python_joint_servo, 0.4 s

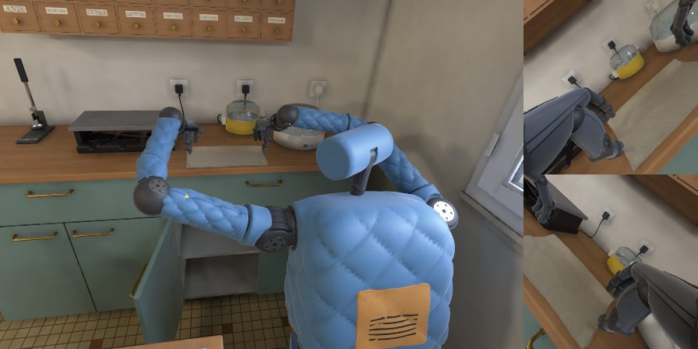R joints 144 -15 -85 67 70 -79 71, 613 213 964, 25 7 -97, 93 27 26, 44, tips 17 17 123, 26 77 125, 6 77 125, -15 77 121. L joints 33 112 9 97 115 -53 -1, 605 483 964, 26 -5 -96, -95 18 -26, 45, tips 17 -16 123, 26 -77 125, 6 -78 125, -15 -77 121. Torso joints 72. Camera -451 408 1462, 84 -16 -51, -16 -99 5
right.servo_j([2.515, -0.265, -1.476, 1.171, 1.230, -1.384, 1.235])
right.gripper.move(0.044)
right.move_thumb(0.017, 0.017, 0.123)
right.move_index(0.026, 0.077, 0.125)
right.move_middle(0.006, 0.077, 0.125)
right.move_ring(-0.015, 0.077, 0.121)
left.servo_j([0.575, 1.948, 0.154, 1.694, 2.008, -0.928, -0.019])
left.gripper.move(0.045)
left.move_thumb(0.017, -0.016, 0.123)
left.move_index(0.026, -0.077, 0.125)
left.move_middle(0.006, -0.078, 0.125)
left.move_ring(-0.015, -0.077, 0.121)
torso.move(0.072)

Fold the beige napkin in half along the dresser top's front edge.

right.servo_j([2.528, -0.275, -1.483, 1.134, 1.267, -1.378, 1.208])
right.move_ring(-0.016, 0.078, 0.121)
left.servo_j([0.521, 1.970, 0.195, 1.660, 2.052, -0.946, -0.056])
left.move_thumb(0.017, -0.016, 0.124)
left.move_index(0.026, -0.078, 0.125)
left.move_middle(0.006, -0.077, 0.125)
